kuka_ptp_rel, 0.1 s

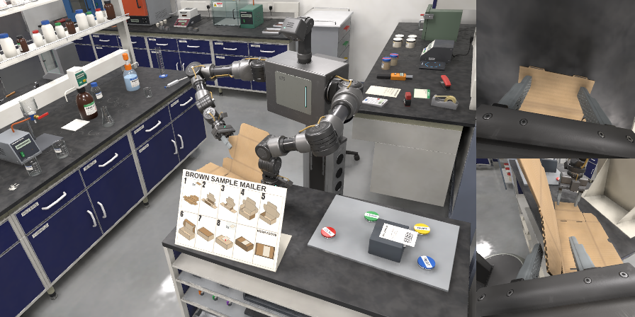R joints 80 68 -112 131 -11 8 37, 384 -163 1019, 13 89 -45, 94 4 35, 46. L joints 91 24 -112 105 -69 -5 80, 483 177 905, 0 0 -100, 100 2 0, 80. Torso joints 798. Base. Camera 1415 1117 1995, -53 -65 -54, -73 68 -9

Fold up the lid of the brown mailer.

R: PTP_REL {A1 0.01, A2 -0.10, A3 0.06, A4 0.07, A5 0.04, A6 -0.19, A7 0.06}
R: GRIP(42.3)
L: GRIP(80.2)
